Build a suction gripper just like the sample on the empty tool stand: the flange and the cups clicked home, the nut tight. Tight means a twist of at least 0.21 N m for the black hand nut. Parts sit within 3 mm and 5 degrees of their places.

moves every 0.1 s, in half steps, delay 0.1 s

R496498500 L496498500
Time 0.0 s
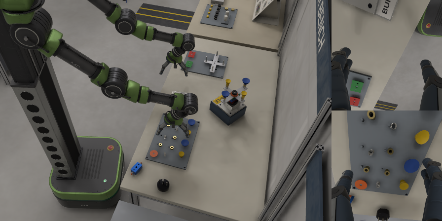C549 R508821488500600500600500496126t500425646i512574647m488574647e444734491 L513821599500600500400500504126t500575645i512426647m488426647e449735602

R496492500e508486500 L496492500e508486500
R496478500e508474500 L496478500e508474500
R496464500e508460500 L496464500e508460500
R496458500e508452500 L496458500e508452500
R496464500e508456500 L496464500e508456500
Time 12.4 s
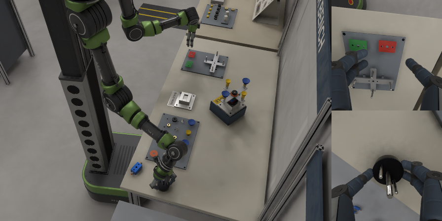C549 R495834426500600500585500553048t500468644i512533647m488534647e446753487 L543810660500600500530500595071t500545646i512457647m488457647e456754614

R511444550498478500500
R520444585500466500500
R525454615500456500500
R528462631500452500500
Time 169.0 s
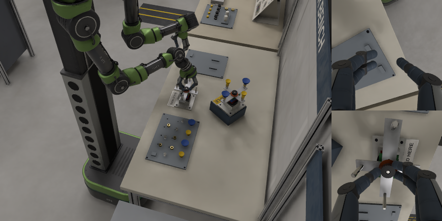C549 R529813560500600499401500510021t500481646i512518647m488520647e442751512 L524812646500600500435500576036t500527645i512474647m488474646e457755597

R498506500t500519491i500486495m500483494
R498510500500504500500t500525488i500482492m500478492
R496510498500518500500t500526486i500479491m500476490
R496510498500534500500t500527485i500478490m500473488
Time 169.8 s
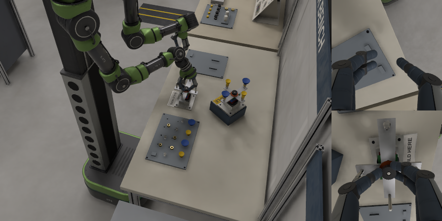C549 R529814560500600500406500534016t500485644i512515645m488520647e444750514 L524812646500600500435500576036t500527645i512474647m488474646e457755597

R496506498500558500500
R498506498498554498500
R498506498498524498500i500479490m500470486
R498506500498494500500t500522489i500484494m500476491
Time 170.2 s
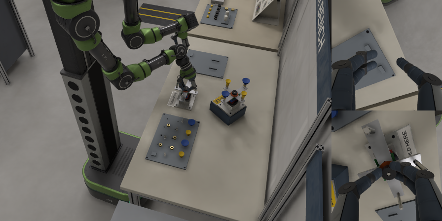C549 R529814559500600501420499560015t500485644i512514645m488520647e447749517 L524812646500600500435500576036t500527645i512474647m488474646e457755597

R500502500500480500500t500508497i500494498m500491498
R498498498t500499500i500501500m500501500
R498494498t500498500i500502500m500502500
R498492498t500497500i500503500m500503500
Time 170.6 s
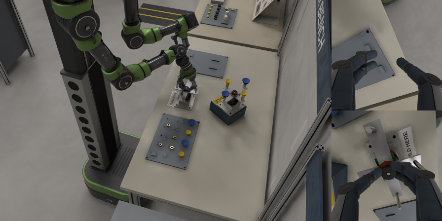C549 R529813560499600500416499554019t500483644i512515645m488522647e447749516 L524812646500600500435500576036t500527645i512474647m488474646e457755597

Rt500497500i500503500m500503500
Ri500503500
R496496500
Rm500499500
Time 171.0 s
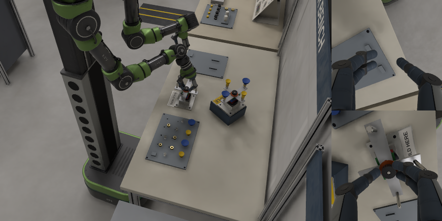C549 R529813560500600500416499554026t500479644i512519646m488525647e446749516 L525812646500600500435500576036t500527645i512474647m488474646e457755597

hold
hold
R498494500500480500500t500501500i500499500m500499500
R496490500498460498500i500498499m500499500
R496490500500444498500
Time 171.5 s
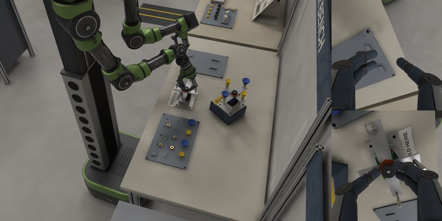C549 R529812560499600500414499550025t500480644i512520646m488524647e445750515 L525812646500600500435500576036t500527645i512474647m488474646e457755597

R496494500500438498500
R496502500500436500500t500499500i500502501
R496510500500438500500t500502501i500500502m500495500
R498510500500454500500i500499502m500494500
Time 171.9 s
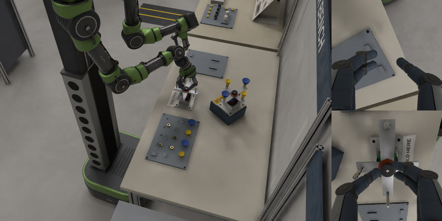C549 R529811560500600500403500523024t500480644i512518645m488523647e442751513 L525812646500600500435500576036t500527645i512474647m488474646e457755597

Rt500498501i500497501m500494500
Ri500495500m500499500
Ri500494500
R496504498t500506498i500496498m500494498
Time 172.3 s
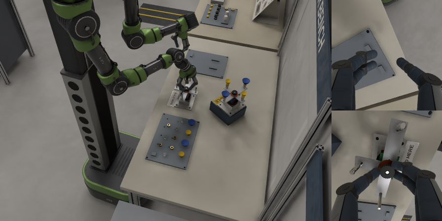C549 R529813560500600499400500503023t500478646i512517647m488519647e441752511 L525812646500600500435500576036t500527645i512474647m488474646e457755597

R498510498502504498500t500519492i500487494m500485494
R498510498500520498500t500521491i500486493m500483493
R498508498500538500500t500522490i500484493m500482493
R498506498500554500500t500524489i500482493m500480492
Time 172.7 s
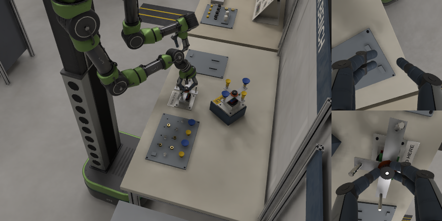C549 R529814560500600500400500505017t500481644i512514645m488517646e441752511 L525812646500600500435500576036t500527645i512474647m488474646e457755597

R498506498500562500500t500526487i500480491m500477490
R498506498500564500500t500529485i500478490m500474489
R498504498500558500500t500530484i500478490m500473488
R498504498500528500500
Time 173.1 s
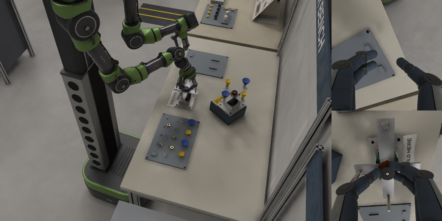C549 R529814560500600500408500538016t500482644i512513645m488517646e445750515 L524812646500600500435500576036t500527645i512474647m488474646e457755597

R498504498498496498500t500523490i500483493m500479492
R498500498498482498500t500508497i500494498m500492498
R498498498t500499500i500501500m500501500
R498494498500494500500t500498500i500502500m500502500
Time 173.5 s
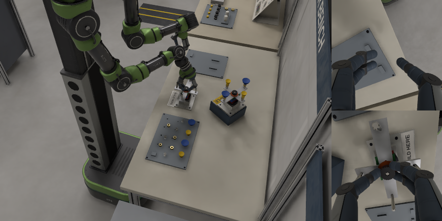C549 R529814560500600500408500540018t500481644i512514645m488518646e444750514 L524812646500600500435500576036t500527645i512474647m488474646e457755597

R498490498t500497500i500502500m500503500
Ri500502500
hold
R496496500t500501500i500500499
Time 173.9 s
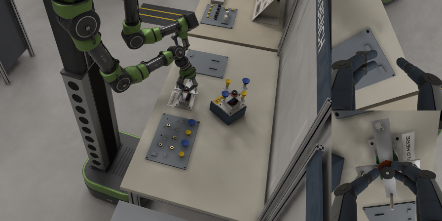C549 R529813560500600500408500539024t500478644i512517646m488521646e444750514 L525812646500600500435500576036t500527645i512474647m488474646e457755597

hold
hold
hold
R498494498500492500500t500501500i500499500m500499500
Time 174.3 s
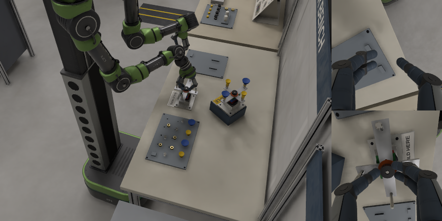C549 R529812560500600500408500539023t500479644i512517645m488521646e444750514 L525812646500600500435500576036t500527645i512474647m488474646e457755597

R498490498500482500500
R498490498500476500500t500501500
R498494498500474500500i500499500
R498502500500474498500t500499501i500503501m500501500
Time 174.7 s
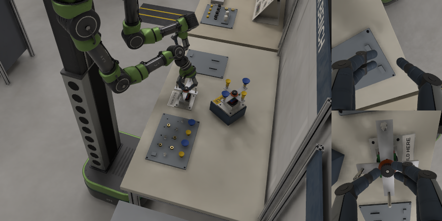C549 R529811560500600500404500529021t500480644i512516645m488520646e443751513 L525812646500600500435500576036t500527645i512474647m488474646e457755597

R498510500500474498500t500501501i500499501m500497500
R498510500500480500500t500502501i500498501m500496500
Rt500503501i500497501
Rt500499500i500501500m500499500
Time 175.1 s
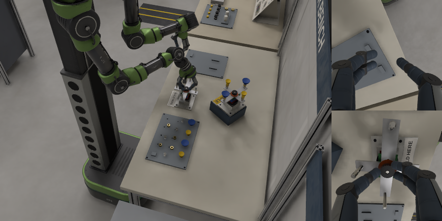C549 R529812560500600500401500517021t500480645i512517647m488519647e442751512 L524812646500600500435500576036t500527645i512474647m488474646e457755597

R498504498t500511496i500492497m500491497
R496508498t500524488i500482492m500481492
R496512498500504500500t500532482i500475488m500474488
R496510498500518498500t500530483i500477489m500474488
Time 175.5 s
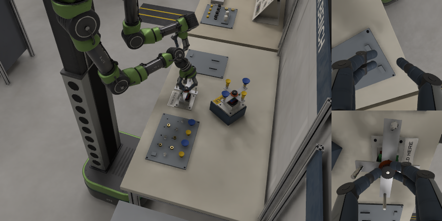C549 R529813560500600500401500516017t500483644i512514645m488519646e442751512 L525812646500600500435500576036t500527645i512474647m488474646e457755597

R496510498500532500500t500529484m500473488
R496508498500544500500t500528485m500472488
R496508498500550500500i500479491
R498508498500554498500
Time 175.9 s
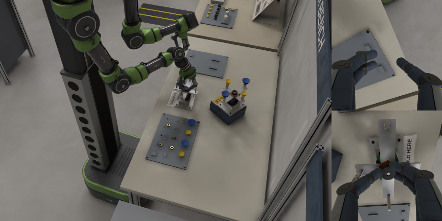C549 R529813560500600500405500532015t500484643i512512644m488519646e443751513 L524812646500600500435500576036t500527645i512474647m488474646e457755597

R498506498500548498500
R498506500498520500500
R498504500498490500500t500522489i500486494m500478491
R498502500498480500500t500508498i500495499m500492498
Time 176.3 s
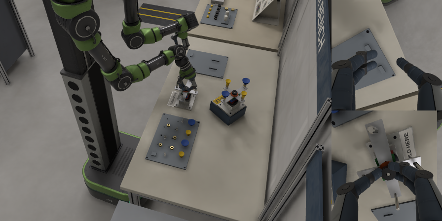C549 R529813560500600500414500551015t500484643i512511644m488520646e446750516 L524812646500600500435500576036t500527645i512474647m488474646e457755597

R498498498t500499500i500501500m500501500
R498494500t500498500i500502500m500502500
R498492500t500497500i500503500m500503500
hold
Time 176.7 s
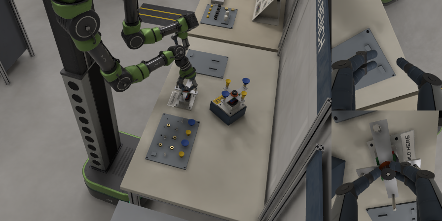C549 R529813559500600500410500544020t500481644i512514645m488522647e445750515 L525812646500600500435500576036t500527645i512474647m488474646e457755597

hold
Rm500499500
Rt500501500m500499500
hold
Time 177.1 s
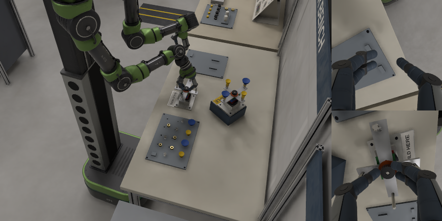C549 R529813560500600499410500544023t500479644i512516645m488523646e445750515 L525812646500600500435500576036t500527645i512474647m488474646e457755597

hold
R498492498502486500500t500502499i500499499m500499500
R498488500502472500500
R498488500502462500500i500498499
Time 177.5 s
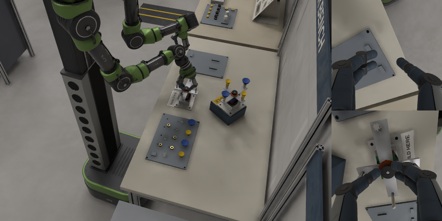C549 R529812560500600500409500541022t500481644i512516645m488522646e445750515 L525812646500600500435500576036t500527645i512474647m488474646e457755597

R498494500502460500500
R498504500500458500500t500499501i500504501
R498510498500460498500t500499502i500501502m500496500
R496510498500470498500t500500502
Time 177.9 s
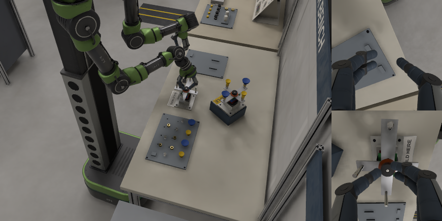C549 R529812560500600500401500516022t500481644i512517645m488521646e442751512 L525812646500600500435500576036t500527645i512474647m488474646e457755597

Rt500499501m500496500
Rt500504499i500498500m500497499
R498502500t500517493i500489496m500487496
R498506500t500528485i500480491m500478491
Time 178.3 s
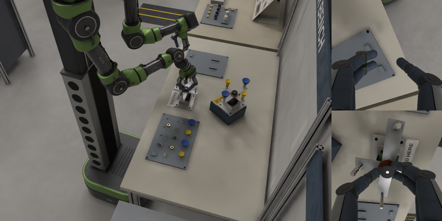C549 R529812560500600500400500509021t500480645i512516646m488519646e441752511 L525812646500600500435500576036t500527645i512474647m488474646e457755597

R498510498500504500500t500530483i500477489m500475489
R496512498500518500500t500529484i500476489m500474488
R496512498500532500500t500528486
R494512498500544502500t500527486m500473488
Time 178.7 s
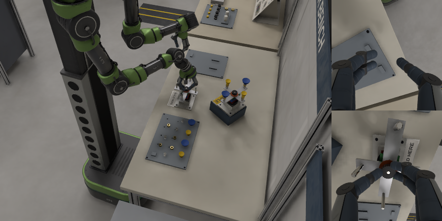C549 R529813560501600500401501514016t500484643i512515645m488519646e441752511 L524812646500600500435500576036t500527645i512474647m488474646e457755597

R496510498500550502500
R494512498500554502500
R498512500500548500500
R498512502500520502500
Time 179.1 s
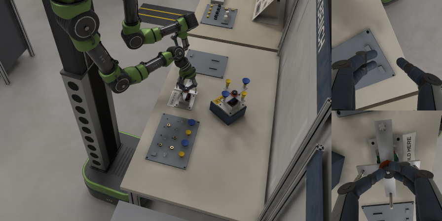C549 R529813559501600501408501539010t500489640i512513645m488519646e444751514 L524812646500600501435500576036t500527645i512474647m488474646e457755597

R498512502500490502500t500521489i500480490m500473488
R498508502500480502500t500514495i500487494m500480492
R498504502t500499502i500500499m500493497
R498500502502494502500t500488505i500510501m500503500
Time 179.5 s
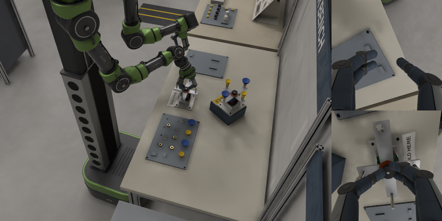C549 R529813559501600500408501538011t500489640i512513645m488519647e444750514 L524812646500600501435500576036t500527645i512474647m488474646e457755597

R498498502t500486505i500511502m500504500
R500498502t500484505i500512502m500504500
Rt500487503i500505501
Rt500497501i500501500m500501500
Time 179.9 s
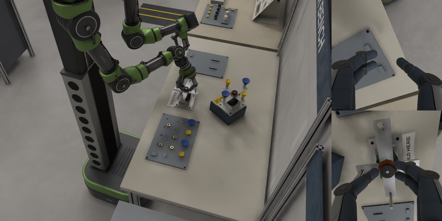C549 R529813560500600500407500536032t500475646i512524647m488523647e443751514 L525812646500600500435500576036t500527645i512474647m488474646e457755597

Rt500502500
hold
hold
R498496498500488500500t500503499i500498500m500498500
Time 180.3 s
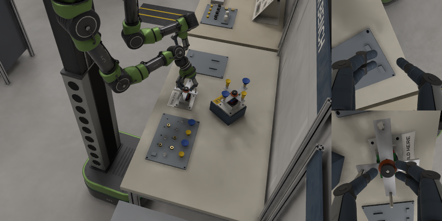C549 R529812560500600501407500537033t500474646i512524647m488524647e444751514 L524812646500600500435500576036t500527645i512474647m488474646e457755597

R498492498498476500500t500506498i500495499m500495499
R498492498498464500500t500501500i500499500m500499500
R496494500500460500500
R496502500500458500500
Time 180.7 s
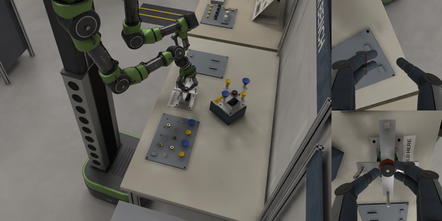C549 R529811560500600500403500524027t500478645i512521646m488521646e443751513 L525812646500600500435500576036t500527645i512474647m488474646e457755597

R496510500500460500500t500504500i500496500m500496500
R498510500500470500500t500505500
R498506500t500505500i500495500
Rt500499500i500495500m500501500
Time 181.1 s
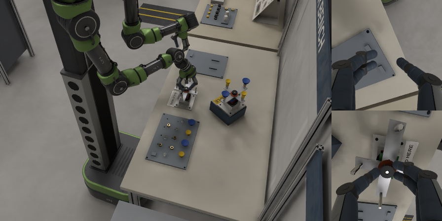C549 R529813560500600499400500504023t500480646i512519646m488519646e441752511 L524812646500600500435500576036t500527645i512474647m488474646e457755597

R496502498t500499500i500495500
R496506498i500495500
R498510498502504500500t500514495i500493497m500491497
R498510498500518498500t500522491i500488495m500484495
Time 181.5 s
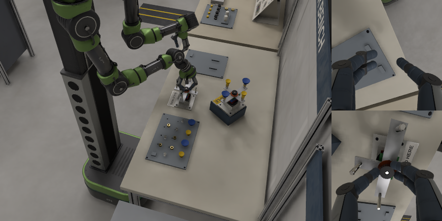C549 R529813560500600500400500503022t500479646i512515647m488520646e441752511 L525812646500600500435500576036t500527645i512474647m488474646e457755597

R498506498500532498500t500518493i500491496m500488496
R496504500500544500500t500518492i500489495m500486495
R496504498500550500500t500521491i500486494m500483494
R496504500500554500500t500524488i500484493m500480492
